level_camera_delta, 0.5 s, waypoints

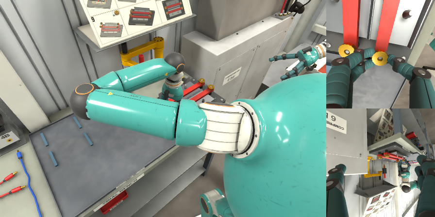R 526 532 727, -83 56 2, -2 0 -100, 126, tips 0 -75 146, 12 74 147, -12 74 147. L 36 610 541, -1 100 0, 74 0 -68, 21, tips 0 20 145, 12 -18 147, -12 -18 146. Base. Camera 683, 0 74 67, 100 0 0

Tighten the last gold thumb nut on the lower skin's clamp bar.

R500500501500500500500t500500500i500500500m500500500 L500500502500616500485t500484494i500513496m500511496 B500500500
